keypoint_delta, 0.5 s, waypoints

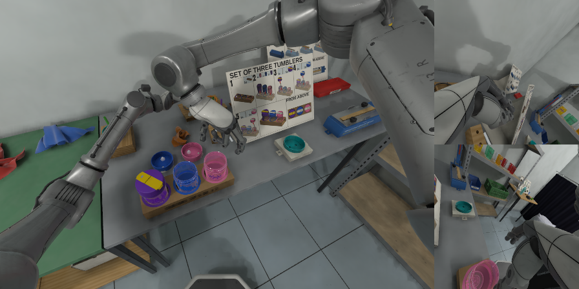R 11 399 361, 0 100 -1, 91 -1 -42, 93, tips 10 -3 134, 26 106 136, 7 106 135, -11 44 71. L -62 415 592, 97 18 -17, -17 0 -99, 0, tips 18 -44 134, 26 -55 135, 7 -55 135, -11 -44 65. Base. Camera 607, 0 75 66, 100 0 0

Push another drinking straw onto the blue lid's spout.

R500500500495500501503500498t500500500i501500500r500500500 L481551514484499451501499486t498514501i500486501m500484501r500501506 B500500500
